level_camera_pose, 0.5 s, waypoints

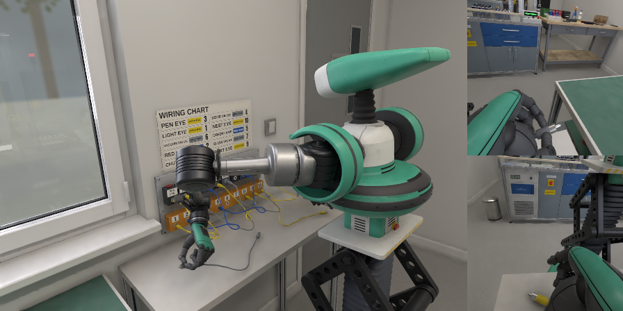R 398 604 1273, 50 85 18, 34 0 -94, 71, tips 15 -12 123, 15 104 124, 6 44 74, -10 40 66, -21 39 60. L -169 547 743, -50 73 -46, -68 0 73, 2, tips 18 -34 106, 18 -57 108, 7 -45 63, -10 -43 56, -22 -42 51. Base. Camera 666, -1 27 96, 100 5 0
R600651568550585518534500406071t500500500i500500500m500500500r500500500l500500500 L458637436450573454432500573002t500500500i500500500m500500500r500500500l500500500 B500500500

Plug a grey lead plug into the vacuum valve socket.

Ri500502499 L453636432450574455433500574000t500497498i500504498l500500501
